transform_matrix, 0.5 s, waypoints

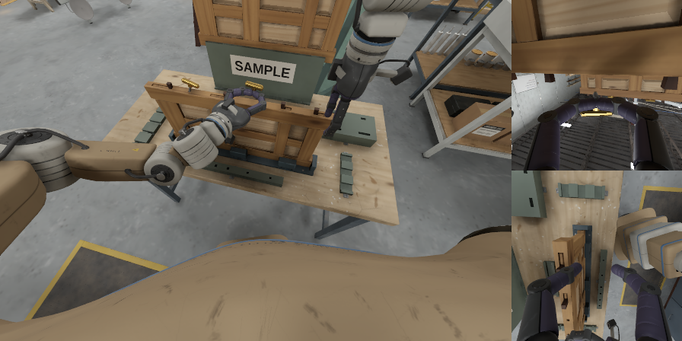R 377 -220 311, 0 1 -100, -93 36 0, 45, tips 0 -31 146, 0 30 146. L 512 -60 307, 79 -60 -10, 60 80 -2, 0, tips 0 7 130, 0 -8 131. Base. Camera 108 -10 611, 47 -6 -88, -13 -99 0
right matrix: -0.364 -0.931 0.004 0.377 -0.931 0.364 0.005 -0.220 -0.006 -0.002 -1.000 0.311; gripper: 0.045; thumb: 0.000 -0.031 0.146; index: 0.000 0.030 0.146
left matrix: -0.092 0.603 0.792 0.512 0.039 0.797 -0.603 -0.060 -0.995 -0.024 -0.097 0.307; gripper: 0.000; thumb: 0.000 0.007 0.130; index: 0.000 -0.008 0.131
base: 0.000 0.000 0.000

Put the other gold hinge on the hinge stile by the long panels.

right matrix: -0.364 -0.931 0.002 0.377 -0.931 0.364 0.005 -0.220 -0.006 0.000 -1.000 0.311; index: 0.000 0.031 0.146
left matrix: 0.002 0.597 0.802 0.514 -0.002 0.802 -0.597 -0.073 -1.000 0.000 0.002 0.291; gripper: 0.001; thumb: 0.000 -0.008 0.118; index: 0.000 0.017 0.111
